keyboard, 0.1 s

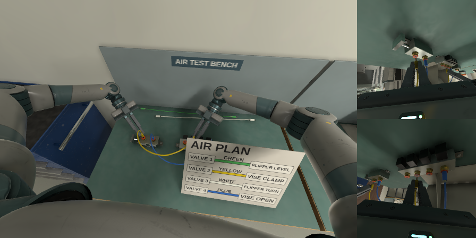R 87 635 343, -50 64 -58, 76 0 -65, 11. L -203 634 376, 53 64 -55, 72 0 69, 11. Base. Camera 724, 0 80 59, 100 0 0

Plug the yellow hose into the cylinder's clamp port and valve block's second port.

R> f4 x11 L> f4 x11
